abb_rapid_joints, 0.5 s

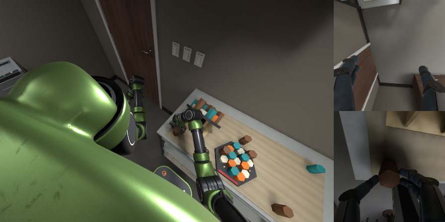R joints -45 18 89 34 -85 133, 394 196 92, -11 -2 -99, 15 -99 0, 42, tips 0 -30 146, 12 29 147, -12 29 147. L joints 45 17 89 -37 -114 -64, 389 622 87, 15 19 -97, -98 18 -11, 126, tips 0 75 145, 12 -74 147, -12 -74 147. Torso joints 717. Base. Camera 89 47 849, 43 34 -84, 62 -78 0
T_ROB_R: MoveAbsJ [-45.3,18.0,88.5,34.4,-84.8,132.5], vmax, fine, tool0;
T_ROB_R: g_MoveTo 41.7;
T_ROB_R: Set_thumb [0.0,-29.9,145.7];
T_ROB_R: Set_index [11.5,28.8,147.0];
T_ROB_R: Set_middle [-11.5,28.9,146.8];
T_ROB_L: MoveAbsJ [45.1,17.3,89.3,-36.8,-114.0,-63.6], vmax, fine, tool0;
T_ROB_L: g_MoveTo 126.1;
T_ROB_L: Set_thumb [0.0,75.2,145.4];
T_ROB_L: Set_index [11.5,-74.1,146.5];
T_ROB_L: Set_middle [-11.5,-74.1,146.5];
Set_torso [716.9];
Set_base [0.0,0.0,0.0];

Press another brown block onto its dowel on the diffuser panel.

T_ROB_R: MoveAbsJ [-43.9,5.6,111.6,22.9,-84.0,137.3], vmax, fine, tool0;
T_ROB_R: g_MoveTo 23.0;
T_ROB_R: Set_thumb [0.0,-1.0,133.7];
T_ROB_R: Set_index [11.5,3.9,138.5];
T_ROB_R: Set_middle [-11.5,5.0,139.2];
T_ROB_L: MoveAbsJ [45.1,17.3,89.4,-36.8,-114.0,-63.6], vmax, fine, tool0;
Set_base [0.0,0.1,0.0];
